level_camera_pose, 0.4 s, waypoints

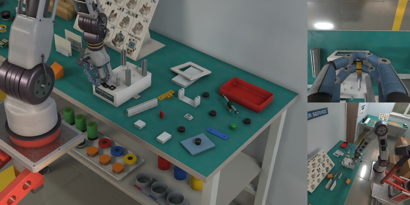R -182 1022 1510, 4 100 3, -78 1 63, 0, tips 18 -7 142, 18 3 140, -18 11 142, -18 -11 142. Base. Camera 1100, 1 59 80, 100 -2 0
R455755628504600503422501563000t500500500i500500500m500500500r500500500 B500500500

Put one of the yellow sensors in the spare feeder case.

R454756627502600501423501564000t500519488i500474482m500465477r500535477
